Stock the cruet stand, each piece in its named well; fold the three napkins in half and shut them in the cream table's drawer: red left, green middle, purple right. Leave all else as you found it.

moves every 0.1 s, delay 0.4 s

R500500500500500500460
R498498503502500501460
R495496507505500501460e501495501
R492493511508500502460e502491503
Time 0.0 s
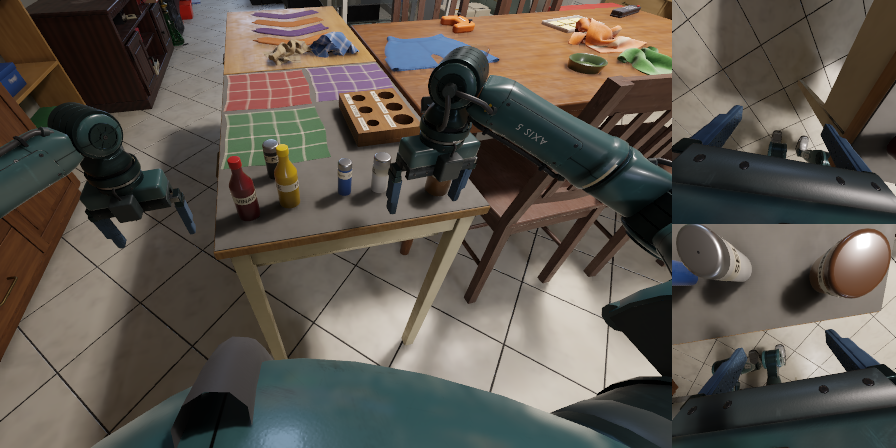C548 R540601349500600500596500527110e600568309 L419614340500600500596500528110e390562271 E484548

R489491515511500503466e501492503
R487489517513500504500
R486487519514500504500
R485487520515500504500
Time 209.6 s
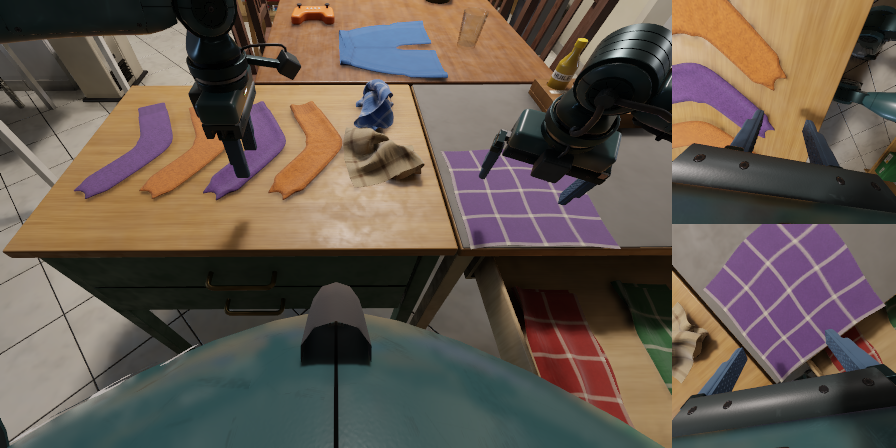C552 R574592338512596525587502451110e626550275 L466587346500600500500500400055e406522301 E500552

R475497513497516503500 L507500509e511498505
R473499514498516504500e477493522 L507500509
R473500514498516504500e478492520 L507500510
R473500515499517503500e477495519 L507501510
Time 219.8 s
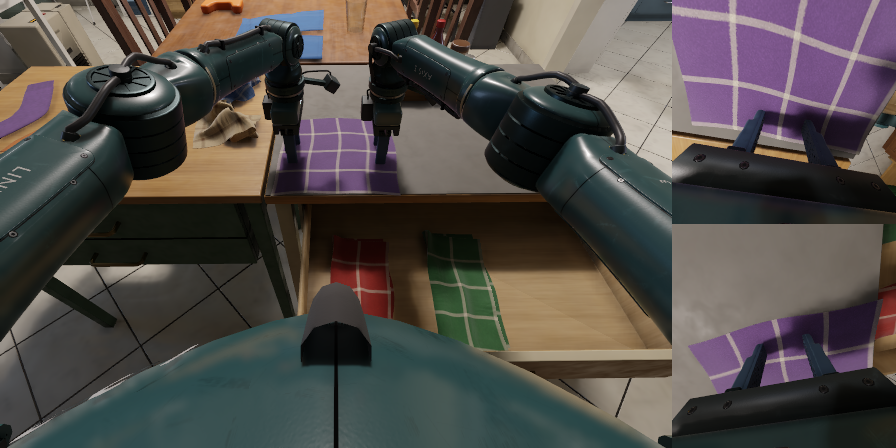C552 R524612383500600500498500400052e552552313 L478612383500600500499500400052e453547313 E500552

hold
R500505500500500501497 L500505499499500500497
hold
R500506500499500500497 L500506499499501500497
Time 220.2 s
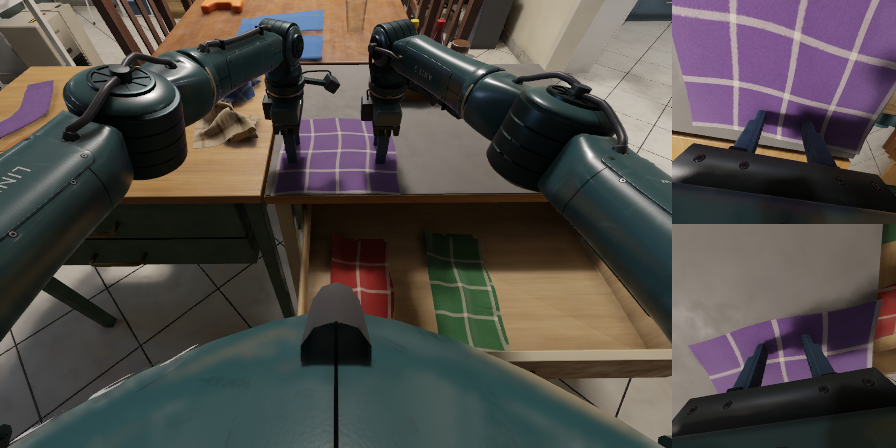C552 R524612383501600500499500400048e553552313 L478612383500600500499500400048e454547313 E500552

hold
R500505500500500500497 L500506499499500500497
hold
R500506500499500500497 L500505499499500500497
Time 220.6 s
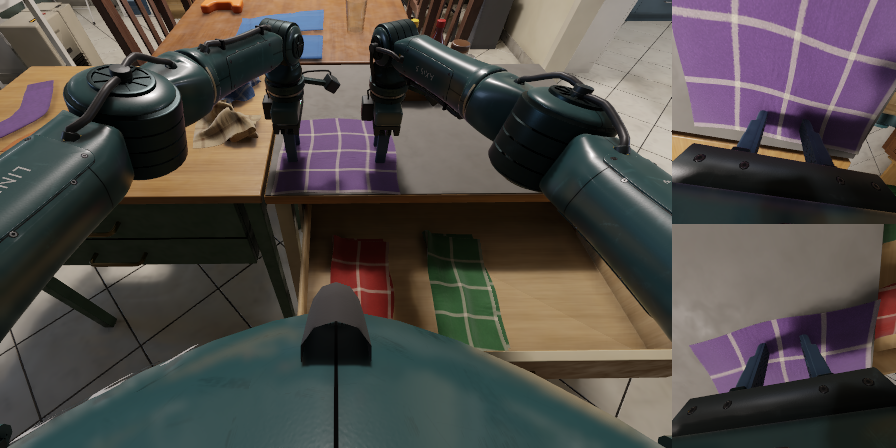C552 R524612383500600500499500400043e553552313 L478612383500600500499500400044e454547313 E500552

hold
R500506500500500500497 L500506499499500500497
hold
R500505500499500500497 L500506499499500500497
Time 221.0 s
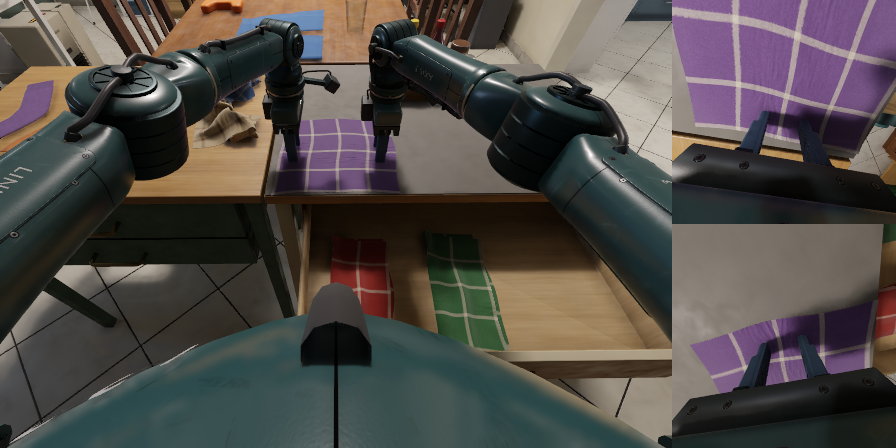C552 R524612383500600500499500400038e553552313 L478612383500600500499500400040e454547313 E500552

hold
R500506500500500500497 L500506499499500500497
hold
R500506500499500501497 L500505499499500500497
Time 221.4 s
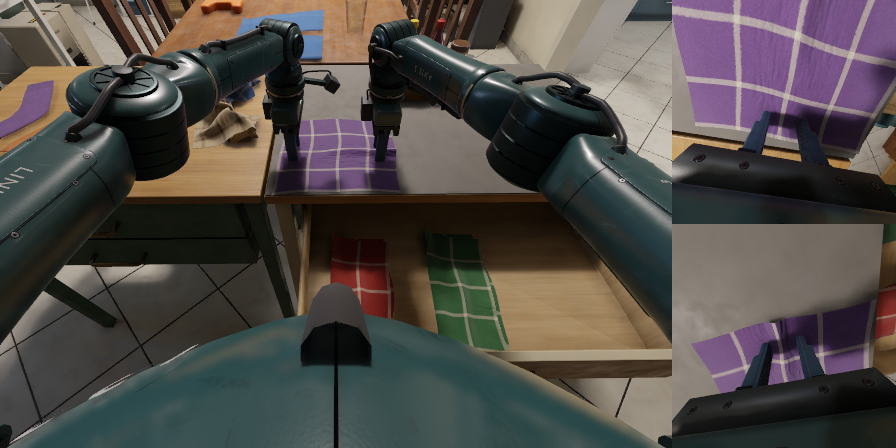C552 R524612383500600500499500400034e553552313 L478612383500600500499500400036e454547313 E500552

hold
R500505500500500500497 L500506499499501500497
hold
R500506500499500500497 L500506499499500500497
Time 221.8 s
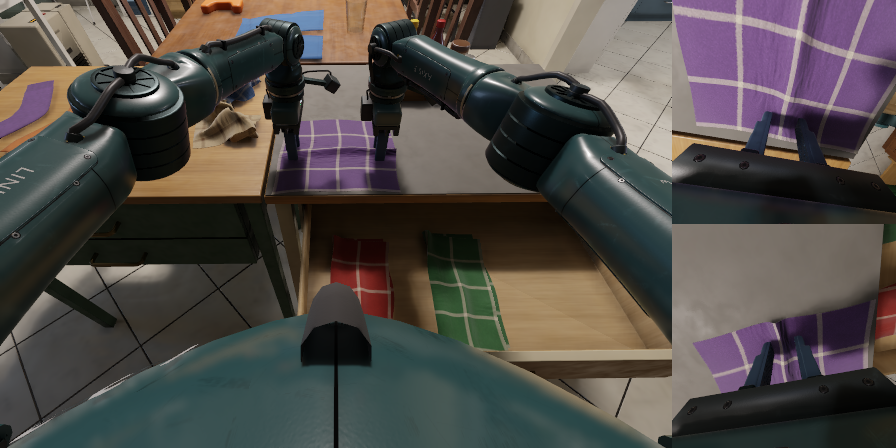C552 R524612383500600500499500400029e553552313 L478612383500600500499500400032e454547313 E500552

hold
R500506500500501500497 L500506499499500500497
hold
R500506500499500500497 L500505499499500500497
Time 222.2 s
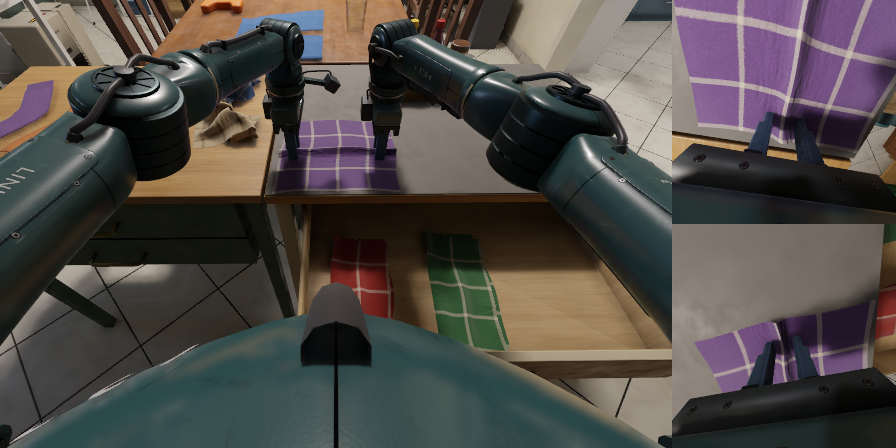C552 R524612383500600500499500400024e553552313 L478612383500600500498500400028e454547313 E500552

hold
R500505500500500500497 L500506499499500500497
hold
R500506500499500501497 L500506498499500500497
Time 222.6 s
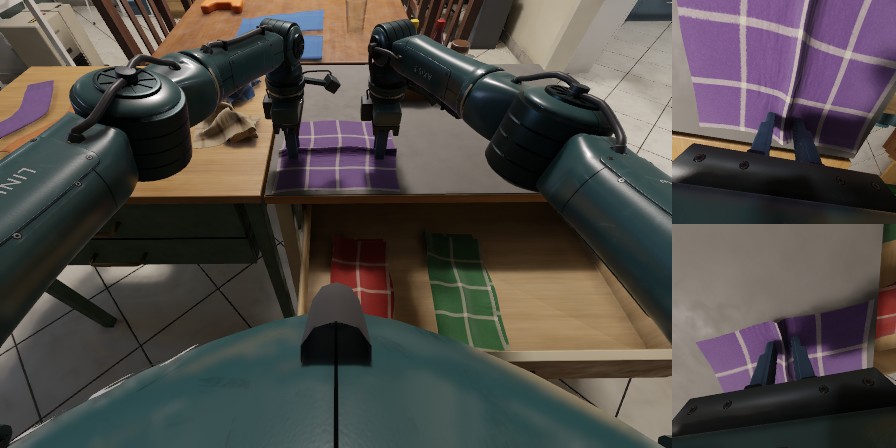C552 R524612383500600500498500400020e553552313 L478612384500600500499500400024e455548313 E500552

hold
R500506500500500500497 L500506499499500500497
hold
R500505500499500500497 L500505499499500500497
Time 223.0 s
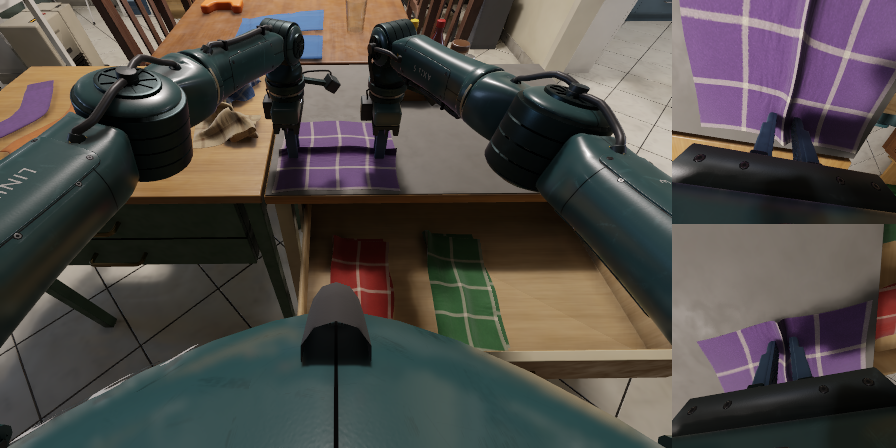C552 R524612383500600500499500400015e552552313 L478612384500600500499500400020e455548313 E500552

hold
R500506500500500500497 L500506499499501500497
hold
R501505499499500500497 L500506499499500500497
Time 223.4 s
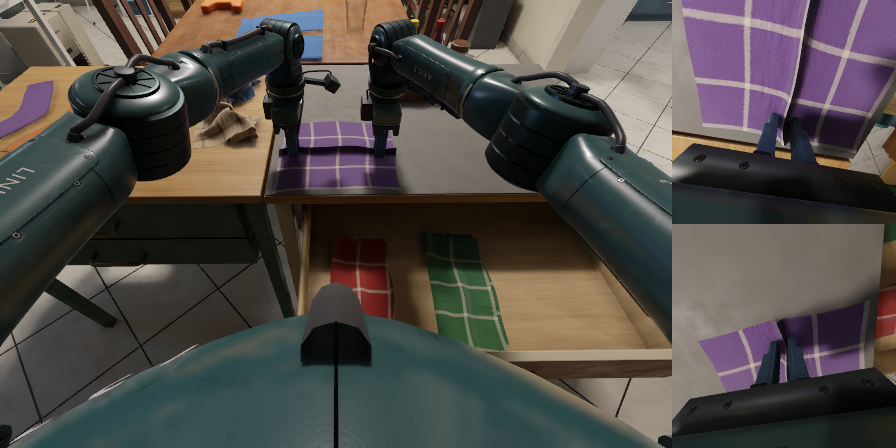C552 R524612383500600500499500400011e553552313 L478612383500600500499500400016e454547313 E500552

hold
R501506500 L500506499499500500497
hold
L500505499499500500497
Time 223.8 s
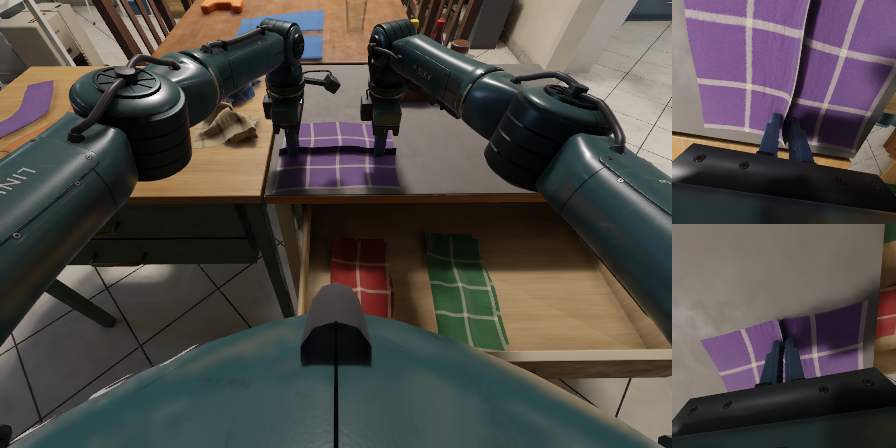C552 R524612383500600501499501400002e552552313 L478612383500600500498500400012e455548313 E500552

R501506500500500500508
L500506499
hold
hold
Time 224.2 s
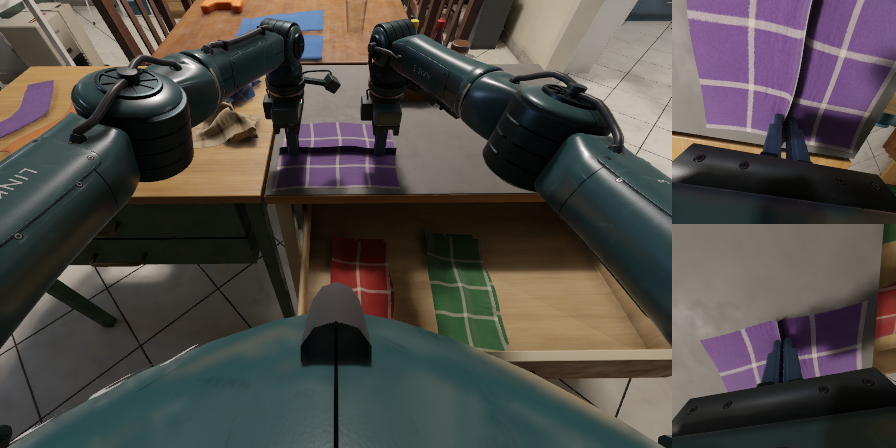C552 R524612383500600500499500400002e552551313 L478612384500600500499500400004e455548313 E500552

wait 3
L500505499
hold
L500506499
R501505500
hold
R501506500
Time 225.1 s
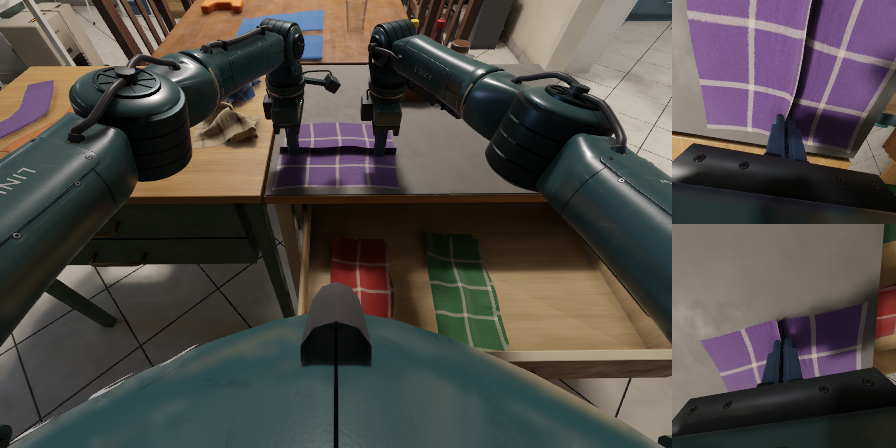C552 R524612383500600501499501400002e553552313 L478612383500600500499500400002e455547313 E500552

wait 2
R501501499499500500504 L500501499499500500497
R501496499 L500496498
R500489498 L500488497
R499482498 L500482496500500499504
R500480497 L500480497
R501480497 L500480497
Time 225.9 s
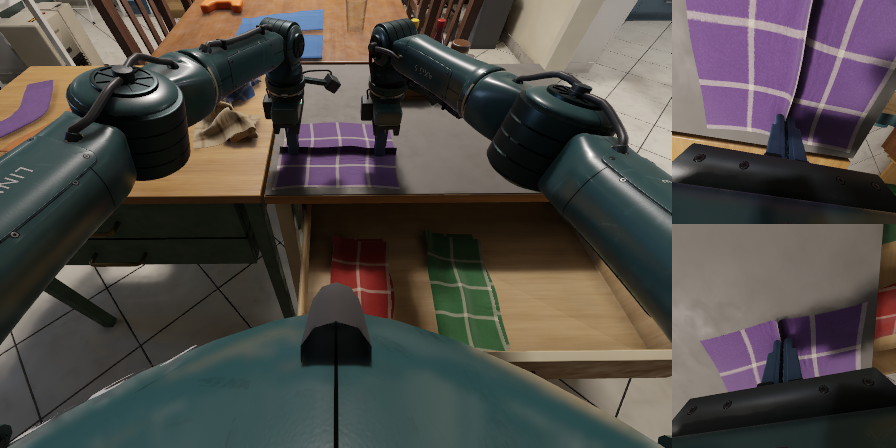C552 R524612382500600500499500400002e553551313 L478612383500600499499499400002e454547313 E500552

R501479496 L500479495
R501478496 L499479494
R500480494 L500480494
R500480493 L500481492
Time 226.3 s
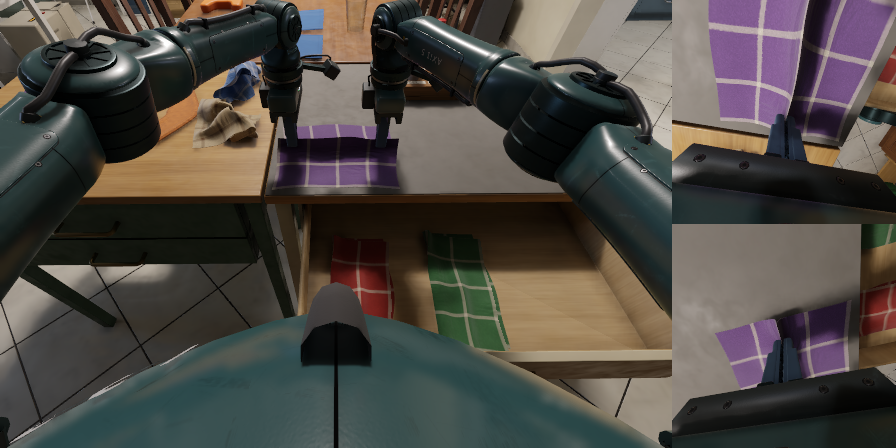C552 R524604381500600500499500400002e557549314 L478604381501600499499499400002e448543313 E500552

R500481491 L500481491e486484497
R500482489 L499481490
R500482489 L500482489
R501482489 L500483489
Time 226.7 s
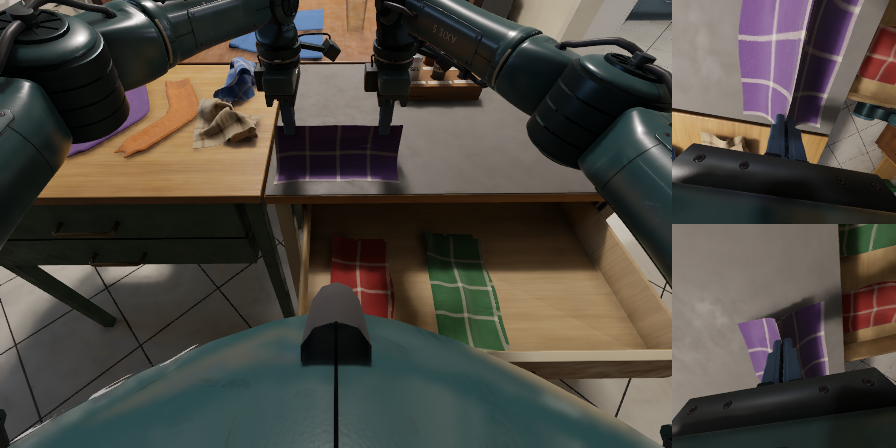C552 R524595379500600500499500400002e561545314 L478595379501600499499499400002e443537313 E500552

R500484489 L500484490
R500486490 L500485491
R500489493 L500489493
R500492495 L500492495
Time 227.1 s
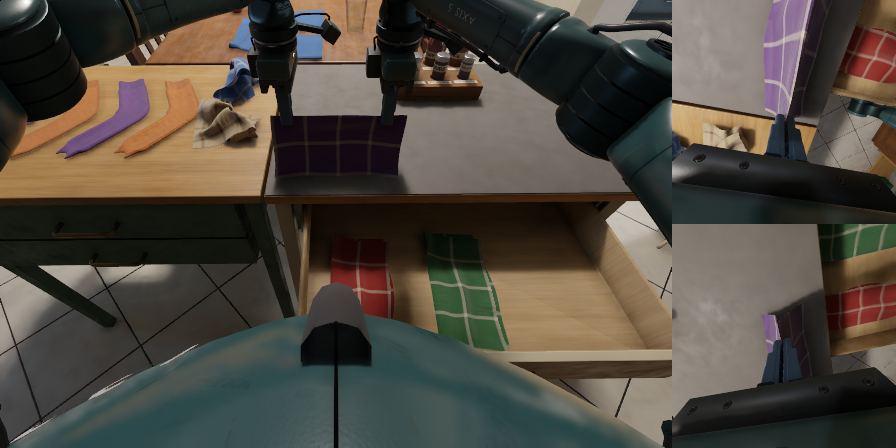C552 R524587375500600500499500400002e567542314 L478587374501600499499499400002e437531313 E500552

R500496497
L500500499
hold
L500500500
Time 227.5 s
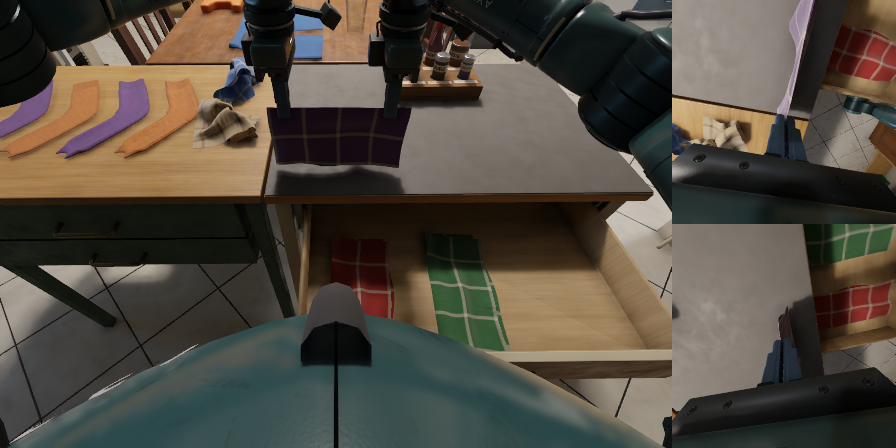C552 R525581371500600500499500400002e571540313 L478581371501600499499499400002e433527311 E500552

hold
hold
hold
hold
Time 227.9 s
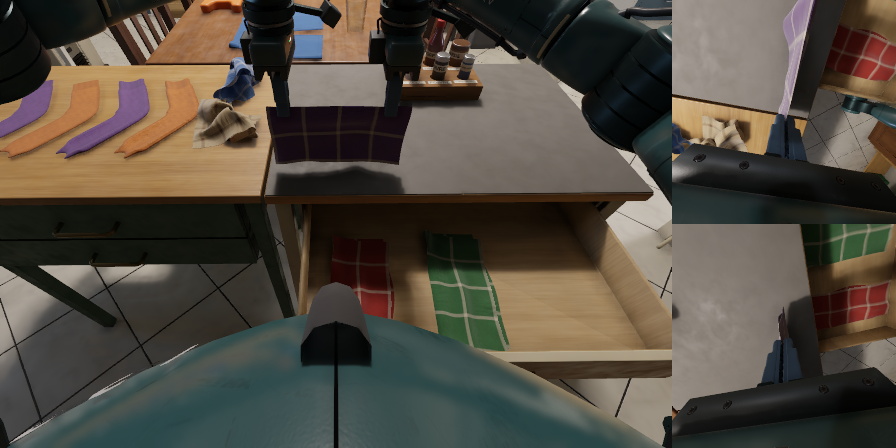C552 R525580370500600500499500400002e571539313 L478581370501600499499499400002e432527311 E500552

hold
hold
hold
hold
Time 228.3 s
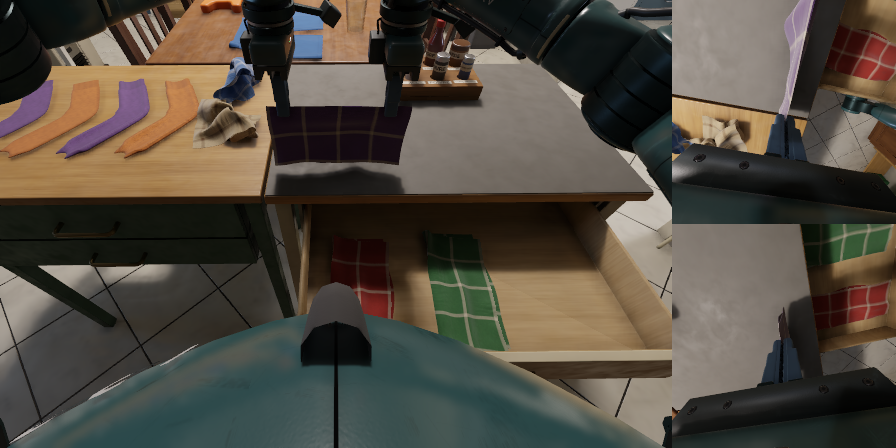C552 R525580370500600500499500400002e571540313 L478581370501600499499499400002e432527311 E500552

hold
B499499500
B494494500
B488487500
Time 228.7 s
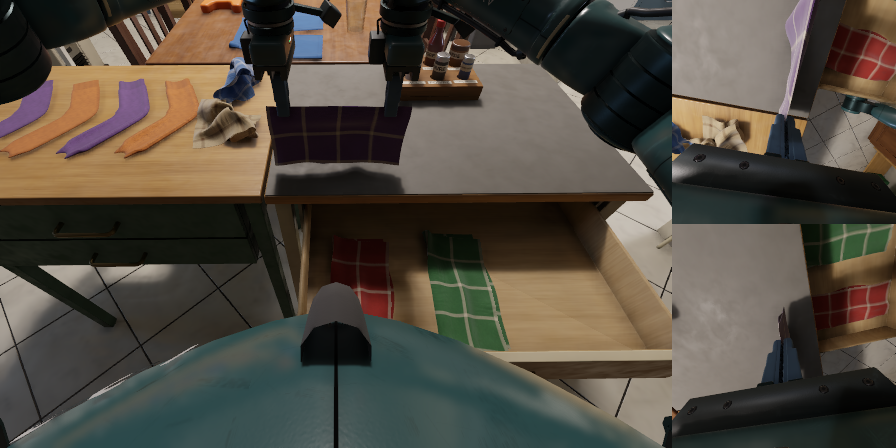C552 R525580370500600500499500400002e571540313 L478581370501600499499499400002e432527311 E500552

B483482500
B483482500
B490489500
B497496500
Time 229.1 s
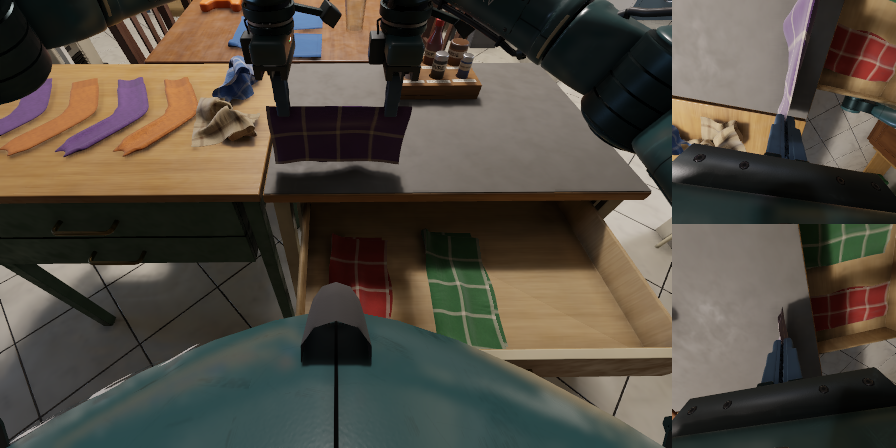C552 R525580370500600499499499400002e571539313 L479581370501600499499499400002e432526312 E500552

B501497500
B501494500
B501489500
B500485500
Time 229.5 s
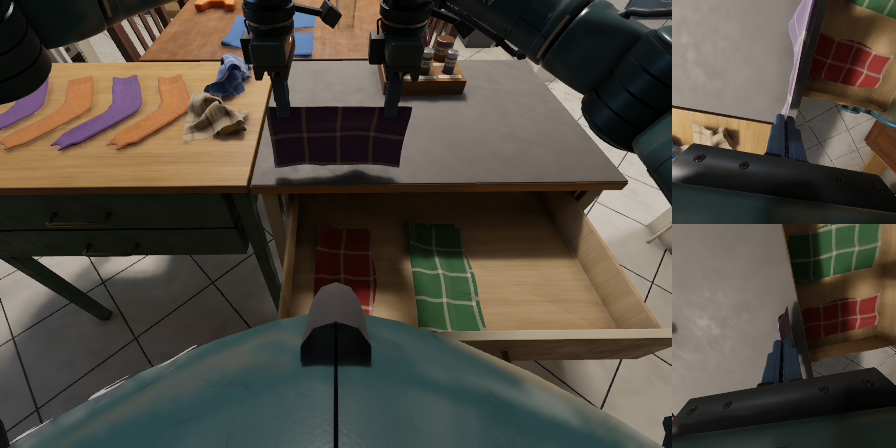C552 R524580370500600500499500400002e571540313 L478580370500600499499499400002e432527312 E500552

B500482500
B500479500
B500476500
B500473501
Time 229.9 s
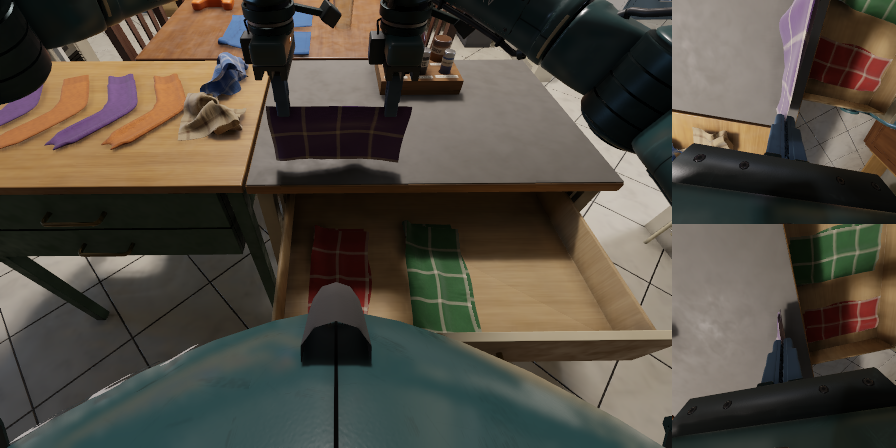C552 R525580370500600500499500400002e570540313 L478581370501600499499499400002e432527311 E500552

B501470501
B501468500
B500466500
B500465500
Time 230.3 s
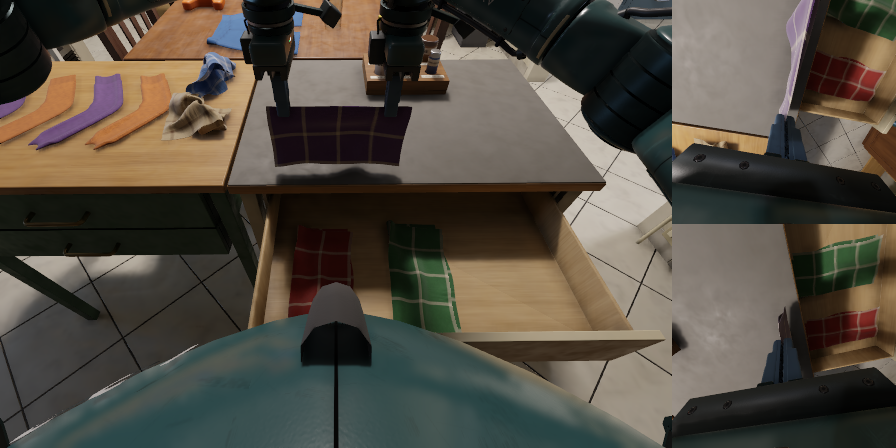C552 R525580370500600500499500400002e570540313 L478581370501600499499499400002e431527311 E500552

B500463500
B501462500
B501462501
B501462501
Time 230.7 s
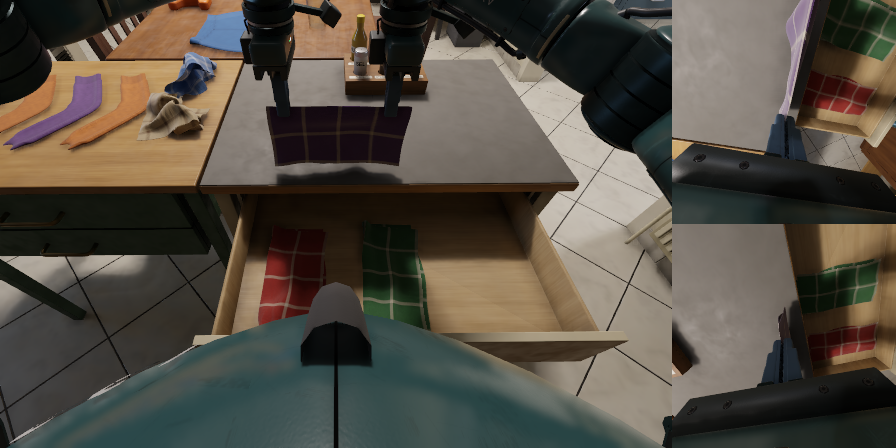C552 R525580370500600500499500400002e569540313 L478581370501600499499499400002e430527311 E500552

B500462500
B500462500
B501463500
B501465501
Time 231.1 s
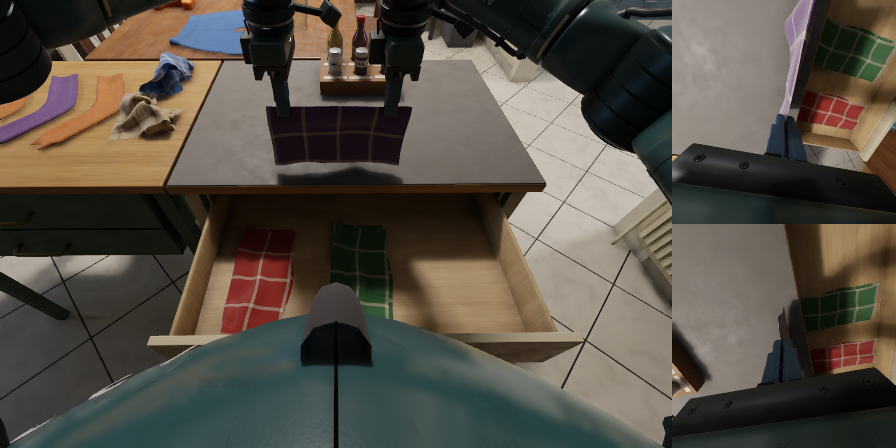C552 R525580370500600500499500400002e569540313 L478581370501600499499499400002e430527311 E500552

B500466501
B500467500
B500470500
B501473500
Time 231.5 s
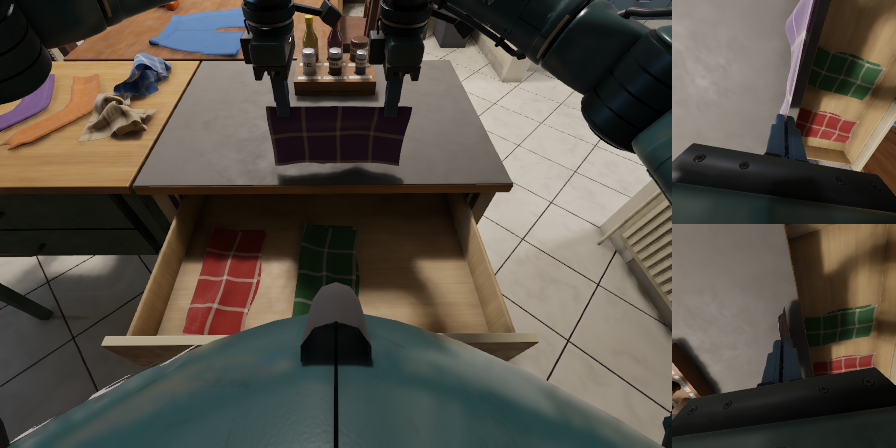C552 R524580370500600500499500400002e569540313 L478581370501600499499499400002e430527311 E500552

B501475500
B500478500
B500482500
B500485500
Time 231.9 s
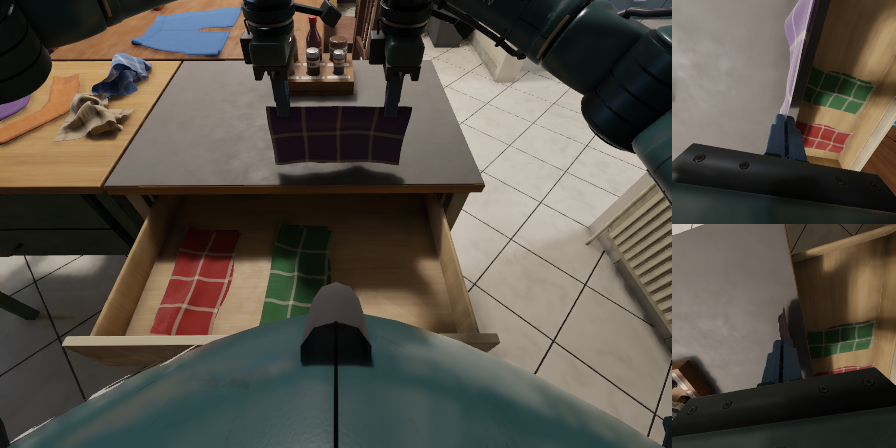C552 R524580370500600500499500400002e569540313 L478581370501600499499499400002e431527311 E500552

B500488501
B500492501
B500496500
hold
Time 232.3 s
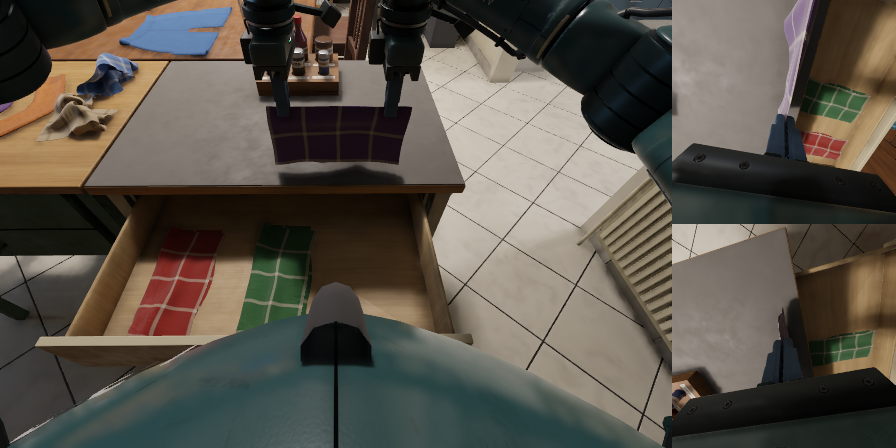C552 R524580370500600500499500400002e570540313 L478581370501600499499499400002e431527311 E500552

hold
hold
hold
hold
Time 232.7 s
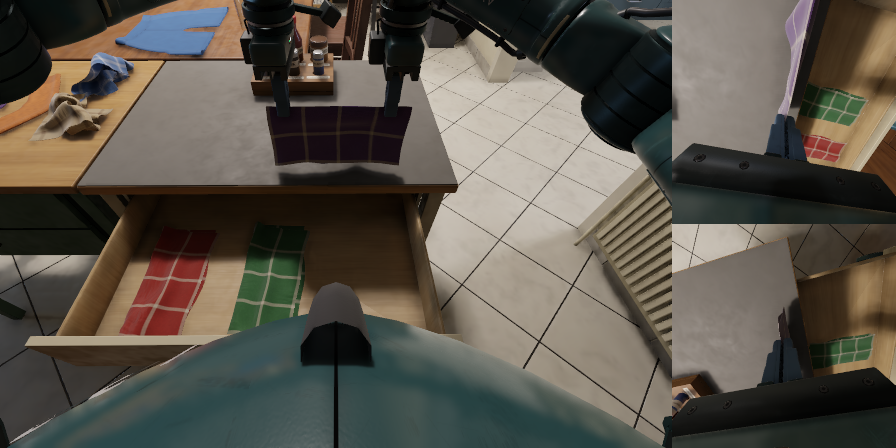C552 R524580370500600500499500400002e571540313 L478581370501600499499499400002e432527311 E500552

R500500494 L501500494
R501500488500499500500 L501501486500499500500
R503501482500498500500 L502500479500498500500
R502501478500497500500 L503500476500497500500
R503500474500497500500 L503501473500497500500
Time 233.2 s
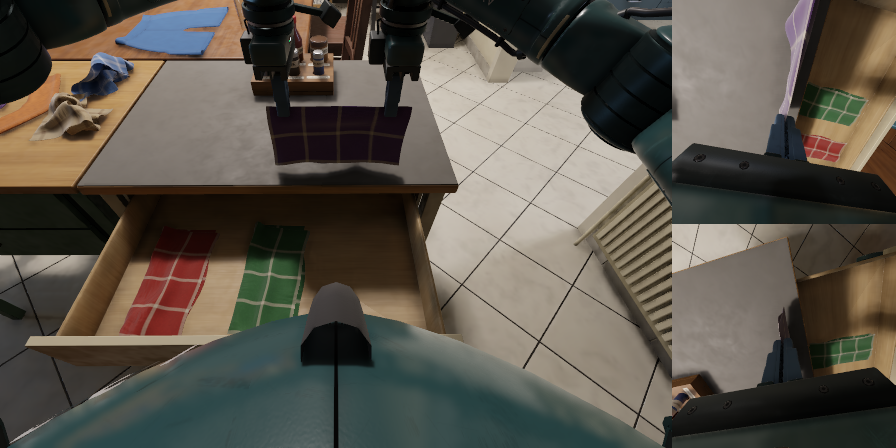C552 R524580370500600500499500400002e571540313 L478581370501600499499499400002e432527311 E500552

R503500472500497500500e522500494 L503501470500497500500
R503502472499496500500e521495493 L504501470500497500500e486493494
R503502472499495500500 L505502470499496500500e488493495
R504503473500494500500 L504502470499495500500e489495495
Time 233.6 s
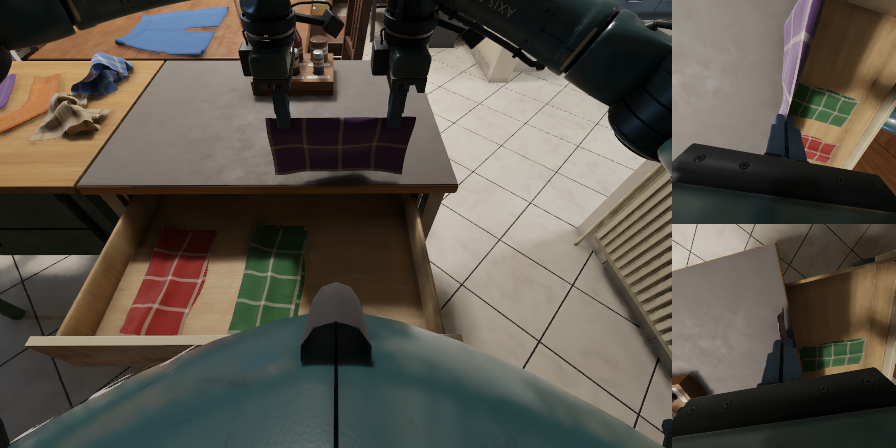C552 R525580362500600501502501400002e578541312 L480581361501600500502500400002e426525310 E500552

R504505474500492500500 L504504470500495500500
R505507477499489500500 L505504469500494500500
R505508481499487500500 L506503470499492500500
R505510487499487500500 L507505471499491500500
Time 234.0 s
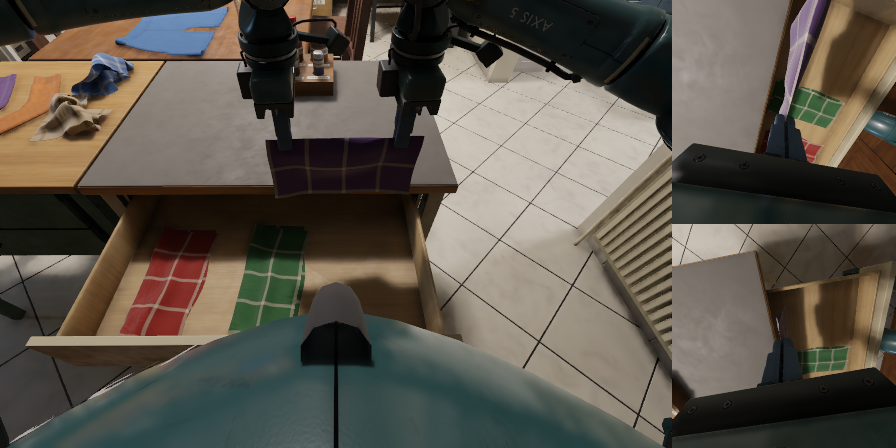C552 R527582349500600501509501400002e587541309 L481582348501600500508500400002e419523307 E500552

R504510493500487500500 L508507472500490500500
R503511497500487500500 L509509472500489500500e502496500
R503511499500487500500 L511511473499487500500e505496501
R502511501500487500500 L511512476499486500500
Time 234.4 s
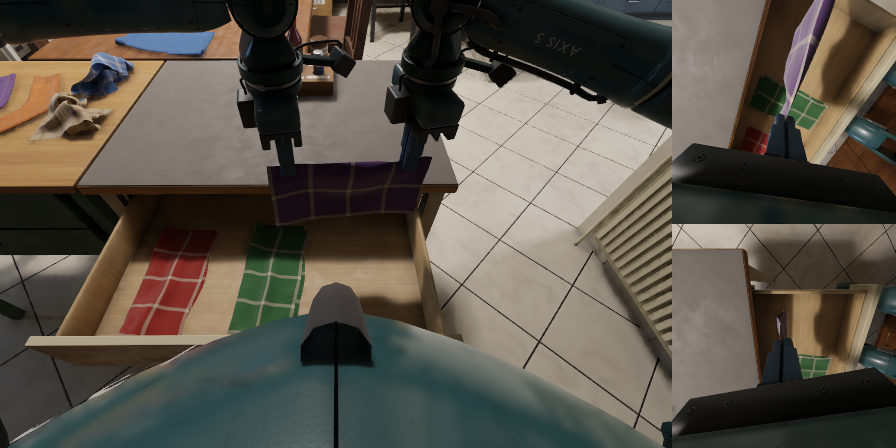C552 R529584340500600500526500403002e594543306 L484583334500600500518500402002e415522305 E500552

R502511503500487500500 L512512479500486500500
R502511504500487500500 L512511482500486500500
R502511504500487500500 L513512484499486500500
R501510504500487500500 L514511485500486500500
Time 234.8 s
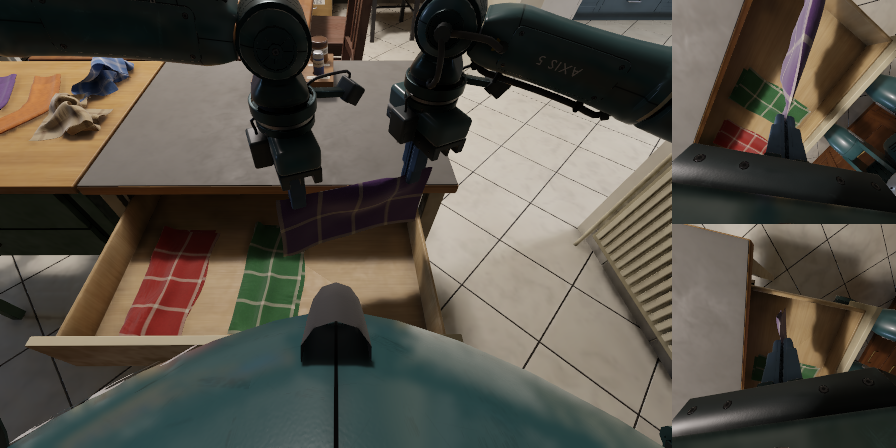C552 R530589339500600500544500410002e596545304 L488588322500600500536500407002e415521305 E500552

R501509505500487500500 L515511486500486500500
R501509505500487500500 L515511488500485500500
R501509505500487500500 L515510489500485499500
R501509505500487500500 L516510490500486499500
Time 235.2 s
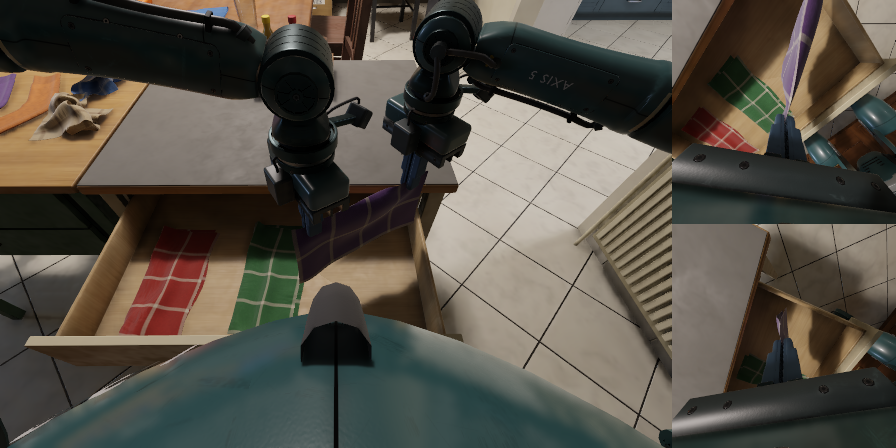C552 R531594340500600500561500421002e596547304 L493593315500600500555500416002e420521307 E500552

R501509505500487500500 L517510491500486500500e520500504
R501509505501486500500 L519510491500486500500
R502508505501487500500 L519509492500486500500
R502508505500487500500 L520510492500486500500
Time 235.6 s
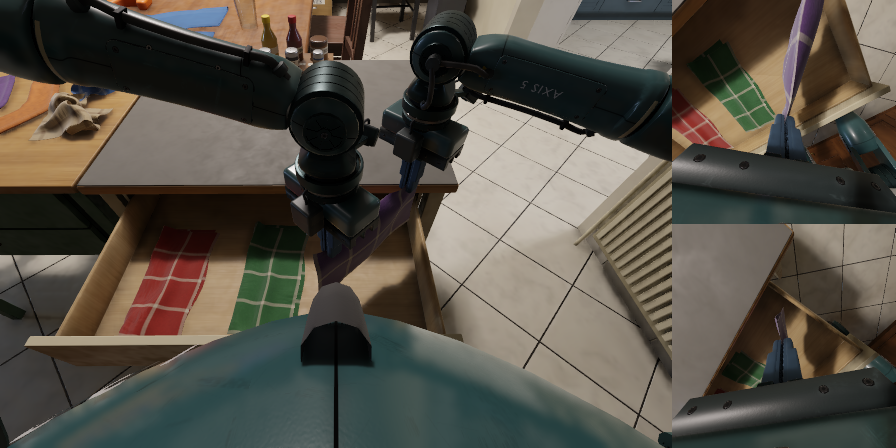C552 R531598342500600500576500435002e596549304 L500597309500600500572500430002e427522309 E500552

R502509504500487500500 L521510493500486499500
R502509503500487500500 L522509494500486499500
R502509504500487500500 L523509495500485500500
R501510503500487500500 L523510496500486500500
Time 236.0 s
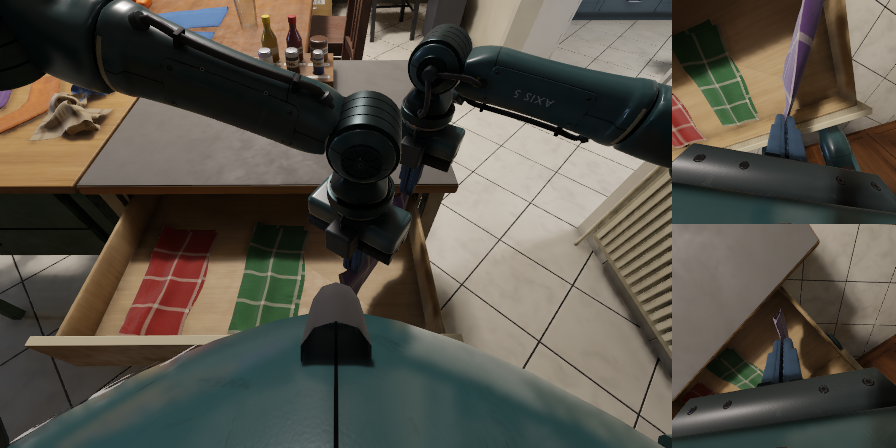C552 R532602345500600501587500451002e596550304 L508602305500600500585500448002e436523311 E500552

R500510502500487500500 L522510496500486500500
R500509502500488500500 L522510497500486500500e524504498
R500510502500488500500 L522510497500486499500
R500509501500488500500 L519509498500487499500
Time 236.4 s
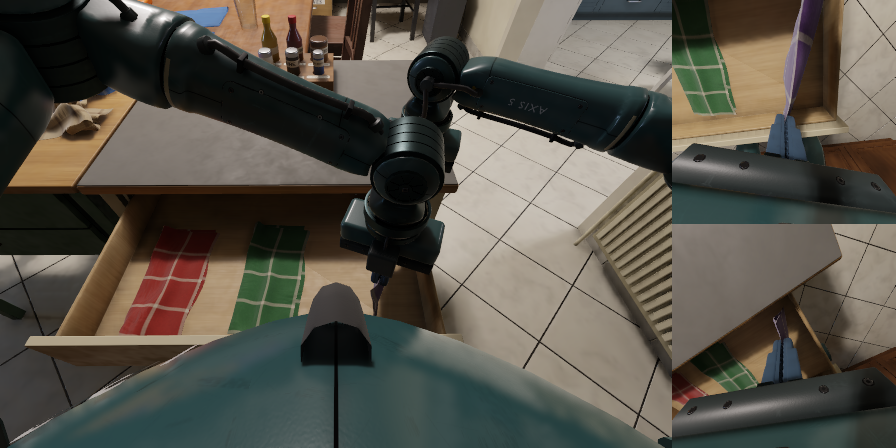C552 R533606346500600500595500470002e595551304 L518606303500600500595500468002e447526312 E500552

R500508500500490500500 L516508498500489500500
R500506500500492500500 L513507499500492500500
R500504501500494500500 L509505499500494500500
L505502500
